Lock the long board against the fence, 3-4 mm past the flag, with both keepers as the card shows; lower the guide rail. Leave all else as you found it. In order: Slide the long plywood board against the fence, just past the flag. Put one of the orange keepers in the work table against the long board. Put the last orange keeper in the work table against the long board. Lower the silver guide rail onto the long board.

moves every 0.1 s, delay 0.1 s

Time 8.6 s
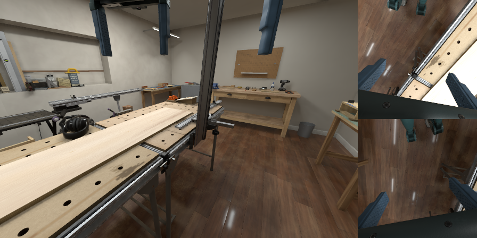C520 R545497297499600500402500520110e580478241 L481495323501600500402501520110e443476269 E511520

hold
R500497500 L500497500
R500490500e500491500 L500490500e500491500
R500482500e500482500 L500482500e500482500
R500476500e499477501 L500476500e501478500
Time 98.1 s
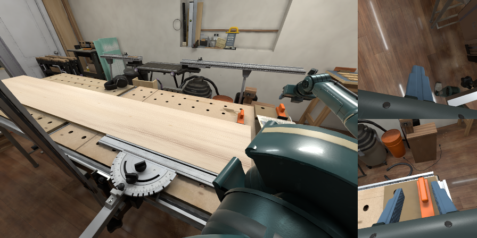C535 R645580408529564571592500461050e612554297 L394571266478595522582505557000e383523182 E455535

R506528508
R507533509
R506528509
R505522508
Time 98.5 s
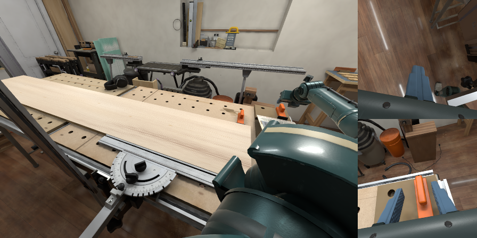C535 R647591411530564571592500461050e610555301 L394571266478595522582505557000e383523182 E455535

R503517507
R502510504
hold
hold
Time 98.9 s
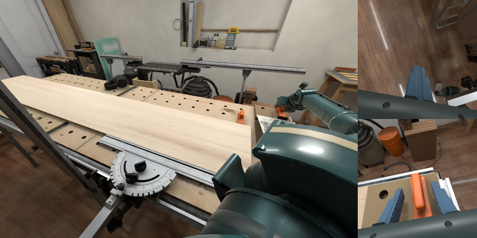C535 R648597414530564571592500461050e609556304 L394571266478595522582505557000e383523182 E455535

R500500499500500500460
R500500499500500500460
R500500500500500500460
R500500500500500500461
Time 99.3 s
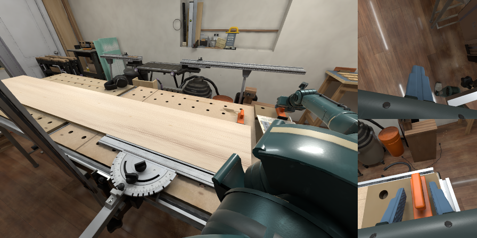C535 R648597414530564571592500461034e609556303 L394571266478595522582505557000e383523182 E455535

hold
hold
hold
hold
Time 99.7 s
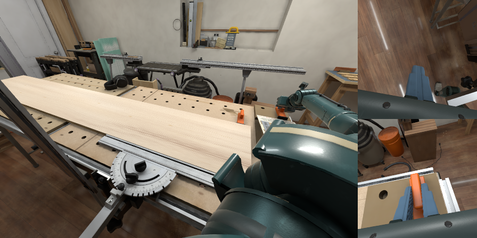C535 R648597414530564571592500461016e609556303 L394571266478595522582505557000e383523182 E455535

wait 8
R499501501
hold
hold
hold
R499488500
R499476500
R498469501e501495501
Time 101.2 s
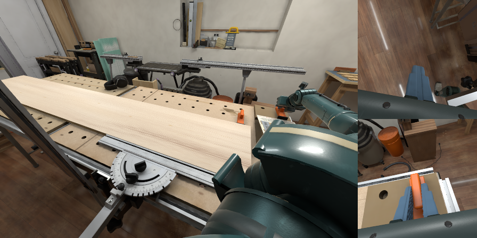C535 R648594414530564571592499461016e609555303 L394571266478595522582505557000e383523182 E455535

R494472501e500498499
R480481502500500500500
R464491502
R453496504
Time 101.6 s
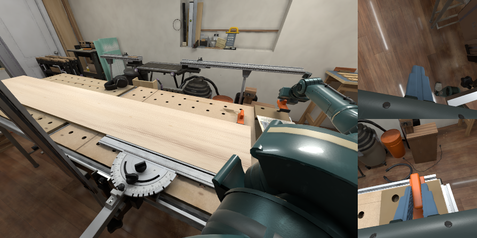C535 R642585414530564571592500461016e610554302 L394572266478595522582505557000e383523182 E455535

R449499504
R448500504e499499503
R447500504e497502507
R448500505
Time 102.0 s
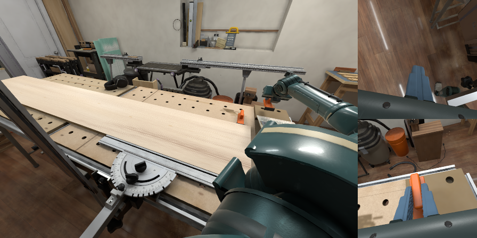C535 R621584416530564571592499461016e610553303 L394572266478595522582505557000e383523182 E455535

R448499505
R448500504
R448500504
R448500504
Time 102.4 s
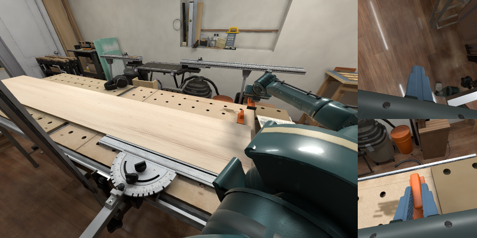C535 R599584418530564571592500461016e607551309 L394571266478595522582505557000e383523182 E455535

R448500504e486496524
R448500504e484496525
R449500505e482494526
R452504505
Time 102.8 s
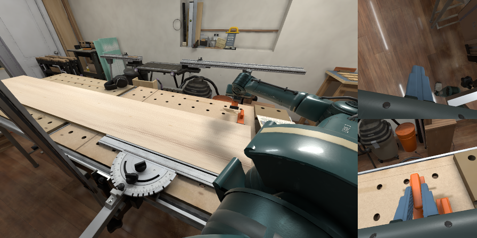C535 R577584420530564571592500461016e600548319 L394571266478595522582505557000e383523182 E455535

R454509505
R458514505
R461517506
R462519506
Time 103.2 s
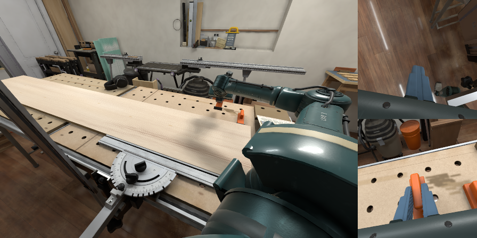C535 R558589422530564571592500461016e591545330 L394572266478595522582505557000e383523182 E455535

R464519506500500500500
R477512503
R492504501
hold
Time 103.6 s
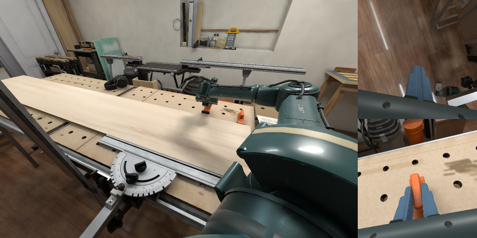C535 R546595424530564571592500461016e584544336 L394572266478595522582505557000e383523182 E455535

hold
hold
hold
R500502501
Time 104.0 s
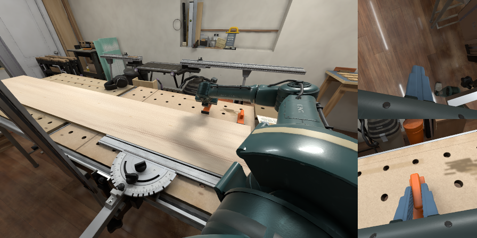C535 R546595424530564571592500461016e584544336 L394572266478595522582505557000e383523182 E455535

R500504502
R500505503
R500505503
R500506502
